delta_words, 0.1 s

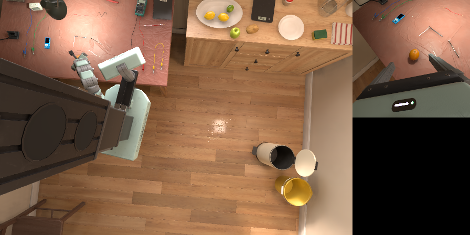R -725 1377 496, -50 78 38, 61 0 79, 110. Base. Camera 2251, 0 100 6, 100 0 0

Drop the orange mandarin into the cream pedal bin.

R left 6 down 10 away 8 tipnear 2 tipright 2 B500500500
